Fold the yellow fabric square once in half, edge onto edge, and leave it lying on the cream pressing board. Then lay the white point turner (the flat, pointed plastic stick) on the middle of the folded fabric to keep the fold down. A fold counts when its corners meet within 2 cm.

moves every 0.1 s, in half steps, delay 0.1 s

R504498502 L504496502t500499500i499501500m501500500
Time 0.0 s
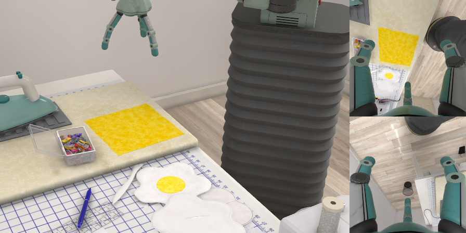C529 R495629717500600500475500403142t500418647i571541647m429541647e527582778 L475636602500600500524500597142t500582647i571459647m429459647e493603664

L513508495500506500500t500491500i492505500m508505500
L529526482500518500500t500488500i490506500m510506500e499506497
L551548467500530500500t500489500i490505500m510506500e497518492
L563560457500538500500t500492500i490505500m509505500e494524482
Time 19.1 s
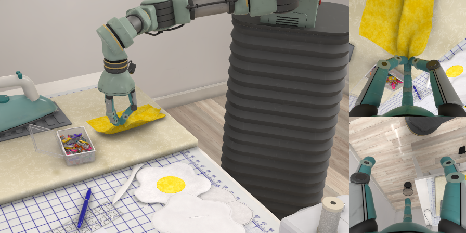C529 R495629717500600500475500403142t500418647i571541647m429541647e528581778 L466674562500600500599500512000t500509646i508497645m497498646e492621628

L463490532500534500500
L465504533500534500500
L465516533499534502500
L465522531499532502500
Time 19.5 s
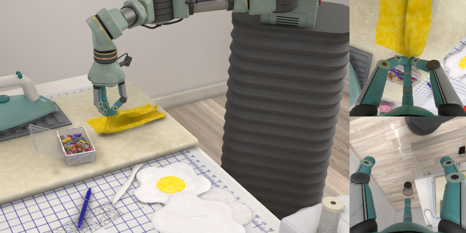C529 R495629717500600500475500403142t500418647i571541647m429541647e528581778 L459672568500600500600500492000t500509646i508497645m497498646e491618630

L468528530499530502500
L475534524500524500500
L481540520500520500500
L485544515500516500500
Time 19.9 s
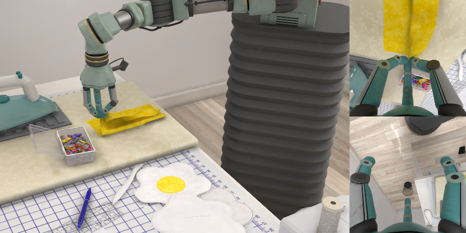C529 R495629717500600500475500403142t500418647i571541647m429541647e528581778 L453677573500600500596500473000t500509646i508497645m497498646e491621632

L488542512499514502500
L494528510t500498498i495501498m505503496
Lt500505500i503496500m494497499
L503498503t500510501i508493502m487493500
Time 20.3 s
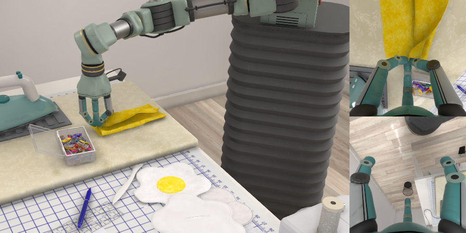C529 R495629717500600500475500403142t500418647i571541647m429541647e528581778 L450685575500600500594500465000t500510646i508497645m497498646e492626632

L504496502500500500500t500509501i509493502m487492501
hold
hold
hold
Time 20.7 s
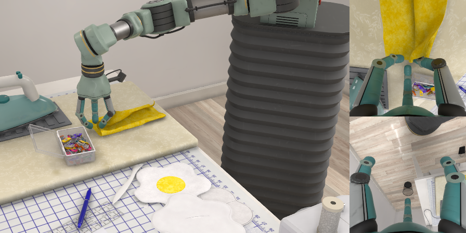C529 R495629717500600500475500403142t500418647i571541647m429541647e528581778 L450685575500600500594500465022t500519646i516491647m484491647e492626632

L504492502t500504500i503498500m496498500
L504470502t500508500i507496500m493496500
L507444503500498500500t500504500i503498500m497498500e494464504
L522432505504492502500t500509500i508495500m492495500e492454510
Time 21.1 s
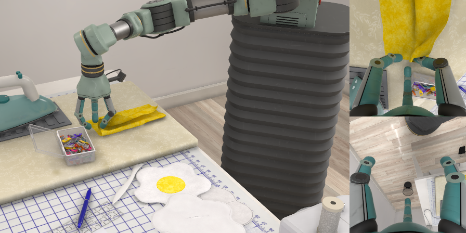C529 R495629717500600500475500403142t500418647i571541647m429541647e528581778 L450684575500600500594500465031t500523646i520488647m480488647e492626632

L543440507506482502500t500515500i514492500m486492500e492454520
L568464509509472504500t500521500i519489500m481489500e495472528
L584482511511462505500
L594496513515458506500
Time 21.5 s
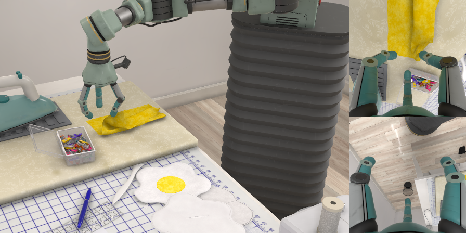C529 R495629717500600500475500403142t500418647i571541647m429541647e528582778 L455674576498600503596503473062t500540647i533481647m467480647e491618636

L594500513516458504500
L584502511514462504500
L568500509510470502500
L543498507506482500500
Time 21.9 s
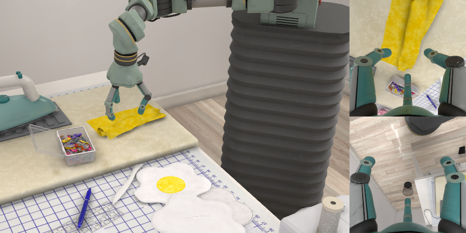C529 R495629717500600500475500403142t500418647i571541647m429541647e528581778 L471675578493599510600507498080t500547646i541476647m459476647e490616640

hold
hold
L502498501500500500500
hold
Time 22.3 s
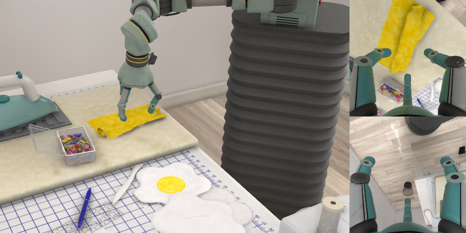C529 R495629717500600500475500403142t500418647i571541647m429541647e528581778 L476675579492599512599508507080t500548646i541476647m459476647e490615641

hold
L506520496
L509544495
L502554505
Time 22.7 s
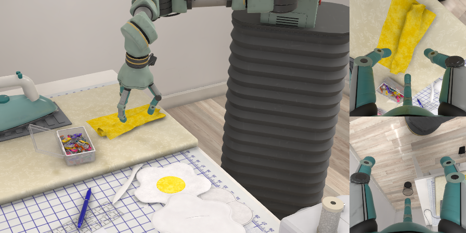C529 R495629717500600500475500403142t500418647i571541647m429541647e528581778 L476677578491599512599508507080t500548646i541476647m459476647e490616640

L490542520
L478522536
L475508544
L474498548
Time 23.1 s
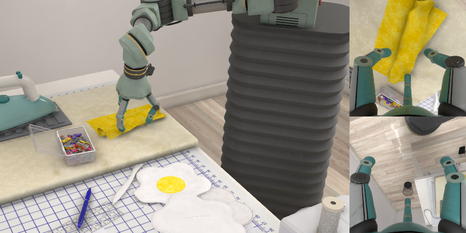C529 R495629717500600500475500403142t500418647i571541647m429541647e528582778 L474684581492599513599508507080t500548646i541476647m459476647e491624642

L472496547
L471498549
L471498549
L471498549
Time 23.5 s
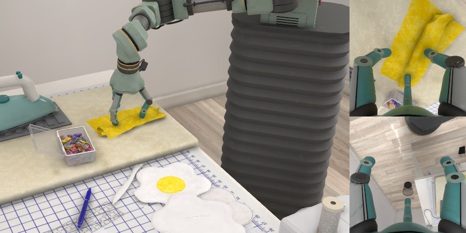C529 R495629717500600500475500403142t500418647i571541647m429541647e528581778 L468684590492599512599508507080t500548646i541476647m459476647e492625649

L472494547
L472494547
L472492547
L474486546
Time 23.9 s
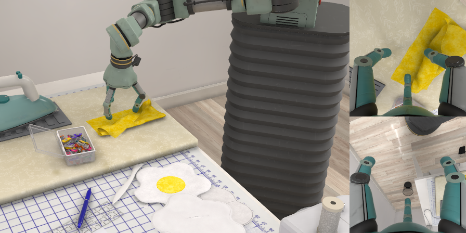C529 R495629717500600500475500403142t500418647i571541647m429541647e528581778 L463684598492599512599508507080t500548646i541476647m459476647e493626655

L476474542
L481446535
L485418526
L490406520
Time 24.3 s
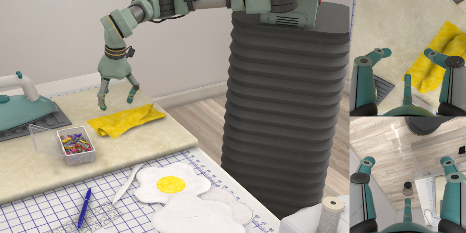C529 R495629717500600500475500403142t500418647i571541647m429541647e528581778 L458679605492599512599508507080t500548646i541476647m459476647e494624660

L494414515
L498446510
L500472506
hold
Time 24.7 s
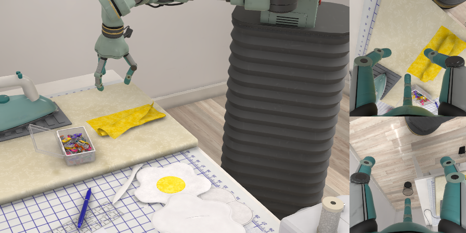C529 R495629717500600500475500403142t500418647i571541647m429541647e528581778 L457667607491599512599508507080t500548646i541476647m459476647e493613663

hold
hold
L517502481t500504500i504498500m496498500e497498486
Re498506499 L531506457t500513500i511494500m489494500
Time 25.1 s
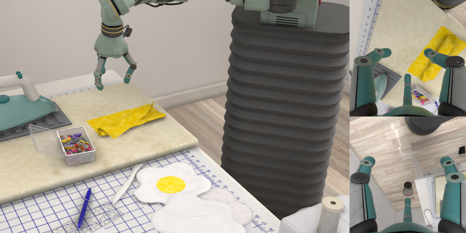C529 R495629717500600500475500403142t500418647i571541647m429541647e528581778 L457666607492599512599508507080t500548646i541476647m458476647e493613663

L546510430t500515500i512493500m488493500
L554516416
L559518410
L558522412t500501500
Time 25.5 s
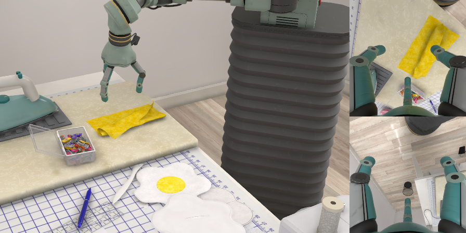C529 R495629717500600500475500403142t500418647i571541647m429541647e527582778 L464669595491599513599508507108t500563647i553469647m447469647e492612656

L555534419
L549540429
L541540443
L531532457
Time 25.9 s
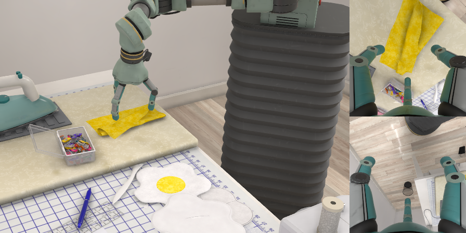C529 R495629717500600500475500403142t500418647i571541647m429541647e527582778 L473675581491599513599508507109t500563647i554469647m446469647e490615644

L520520474
hold
L505498498
hold
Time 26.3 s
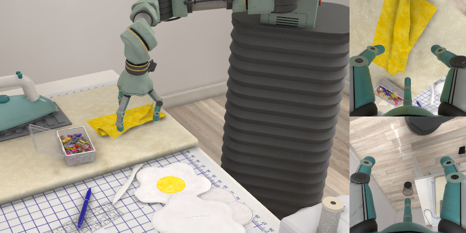C529 R495629717500600500475500403142t500418647i571541647m429541647e528582778 L476679576491599513599508507109t500563647i554469647m446469647e491619638

Li501500500
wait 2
L501516503
L500532504
L499540508e505534504
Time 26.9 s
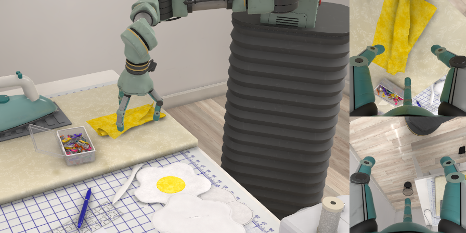C529 R495629717500600500475500403142t500418647i571541647m429541647e527582778 L476679576491599512599508507109t500563647i554469647m446469647e491619638

L498528510
L494514515500500500500
L490504518
L486496522
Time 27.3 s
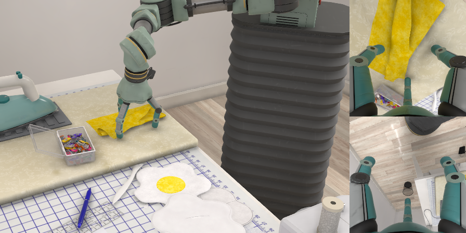C529 R495629717500600500475500403142t500418647i571541647m429541647e527582778 L475686577492599513599507507109t500563647i554469647m446469647e491624639

L486494524
L486492522
L488490519
L486490518
